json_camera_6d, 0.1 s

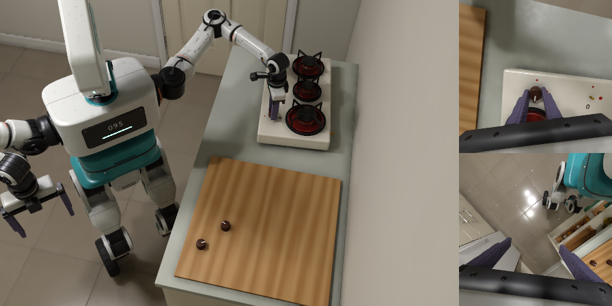R -519 194 1315, 0 60 80, 87 -40 30, 128. L 170 -157 1819, 0 60 80, -13 -79 59, 32. Base. Camera 1452, 0 -60 -80
{"right": {"position": [-0.519, 0.194, 1.315], "rotation": [-0.499, -0.693, 0.520, 0.866, -0.397, 0.303], "gripper": 0.128}, "left": {"position": [0.170, -0.157, 1.819], "rotation": [-0.992, 0.103, -0.078, -0.129, -0.794, 0.594], "gripper": 0.032}, "base": [0.000, 0.000, 0.000]}

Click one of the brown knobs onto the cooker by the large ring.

{"right": {"position": [-0.519, 0.194, 1.315], "rotation": [-0.499, -0.693, 0.520, 0.866, -0.397, 0.303], "gripper": 0.128}, "left": {"position": [0.171, -0.154, 1.823], "rotation": [-0.992, 0.102, -0.078, -0.129, -0.794, 0.594], "gripper": 0.023}, "base": [0.000, 0.000, 0.000]}
